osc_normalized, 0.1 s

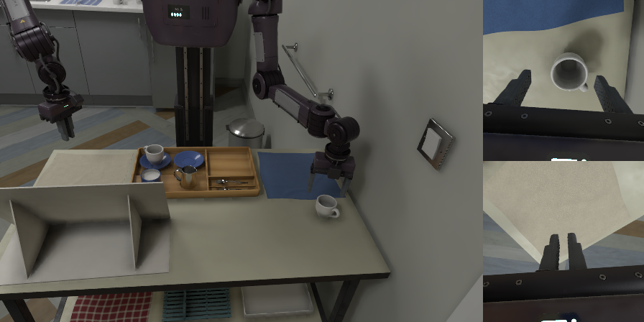R 286 -377 163, 0 0 -100, 87 -49 0, 11. L 468 410 94, 0 -1 -100, 22 97 -1, 88. Base. Camera 1239 42 758, -81 11 -58, 8 99 7

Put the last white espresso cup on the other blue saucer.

[0.000, 0.000, 0.000, 0.000, 0.000, 0.000, 0.79, 0.008, 0.015, -0.001, 0.003, -0.002, 0.012, -0.60, 0.000, 0.000, 0.000]
